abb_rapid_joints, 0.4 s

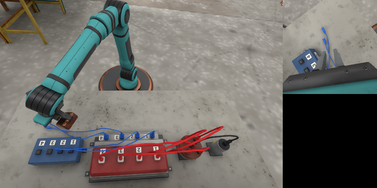R joints 46 10 91 -25 80 -86, 479 -568 124, -31 -28 -91, -70 71 2, 24. Base. Camera 892 -355 720, -50 32 -81, 44 89 8
MoveAbsJ [46.1,10.5,91.1,-24.9,80.1,-86.4], vmax, fine, tool0;
g_MoveTo 24.3;
Set_base [0.0,0.0,0.0];

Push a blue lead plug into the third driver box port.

MoveAbsJ [49.1,10.7,93.9,-25.5,68.7,-102.4], vmax, fine, tool0;
Set_base [0.2,0.0,0.0];
